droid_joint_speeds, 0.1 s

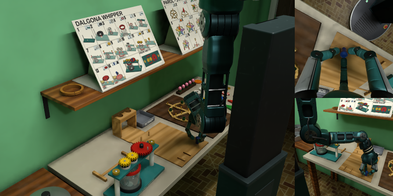R joints 34 -10 96 -33 -60 -124, 286 -200 841, 0 -1 -100, -17 98 -1, 27, tips 0 -22 153, 19 11 152, -19 11 152. Torso joints 832. Base. Camera -525 797 1698, 68 -57 -45, -64 -77 0

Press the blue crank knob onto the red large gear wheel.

[0.00, 0.00, 0.00, 0.00, 0.00, 0.00, 0.84, 0.000, 0.040, -0.011, -0.026, -0.012, -0.002, 0.026, -0.012, -0.002, 0.000, 0.000, 0.000, 0.00]
